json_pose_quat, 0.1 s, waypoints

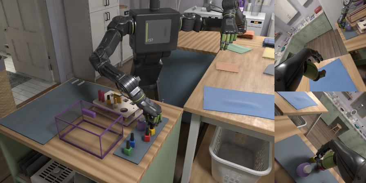R 613 -198 72, 0 0 -100, 45 89 0, 6, tips 15 34 124, 23 55 125, 6 56 126, -10 40 61, -21 39 55. L 400 250 324, 1 0 -100, -91 42 -1, 32, tips 15 -23 124, 24 -70 125, 7 -70 125, -10 -41 66, -21 -39 60. Base. Camera 1366 -479 698, -83 23 -50, 26 96 1
{"right": {"position": [0.613, -0.198, 0.072], "rotation": [0.001, -0.232, -0.973, 0.000], "gripper": 0.006, "thumb": [0.015, 0.034, 0.124], "index": [0.023, 0.055, 0.125], "middle": [0.006, 0.056, 0.126], "ring": [-0.010, 0.040, 0.061], "little": [-0.021, 0.039, 0.055]}, "left": {"position": [0.400, 0.250, 0.324], "rotation": [0.002, -0.537, 0.843, -0.003], "gripper": 0.032, "thumb": [0.015, -0.023, 0.124], "index": [0.024, -0.070, 0.125], "middle": [0.007, -0.070, 0.125], "ring": [-0.010, -0.041, 0.066], "little": [-0.021, -0.039, 0.060]}, "base": [0.000, 0.000, 0.000]}

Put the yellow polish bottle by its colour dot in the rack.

{"right": {"position": [0.614, -0.198, 0.073], "gripper": 0.000, "thumb": [0.015, 0.040, 0.123], "index": [0.022, 0.051, 0.124], "middle": [0.006, 0.052, 0.124], "ring": [-0.010, 0.040, 0.059], "little": [-0.020, 0.039, 0.054]}, "left": {"rotation": [-0.001, -0.540, 0.842, -0.003], "index": [0.024, -0.069, 0.125]}, "base": [0.001, 0.000, 0.000]}
